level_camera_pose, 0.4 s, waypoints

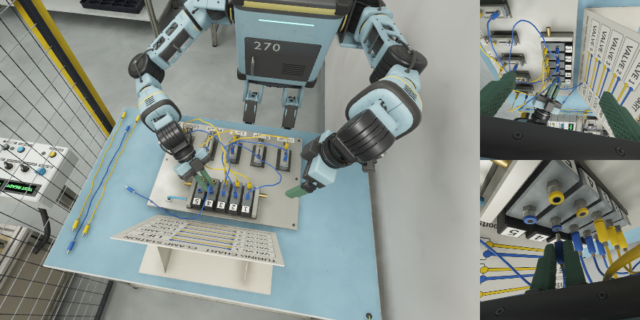R -96 813 385, 51 71 -48, 69 -1 72, 11. L 149 567 305, -35 93 14, -40 -1 -92, 110. Base. Camera 911, 1 86 51, 100 -1 0
R476703346551571452569499572011 L537642326465593514460499408110 B500500500

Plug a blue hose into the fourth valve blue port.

R476706346551571451570499572000
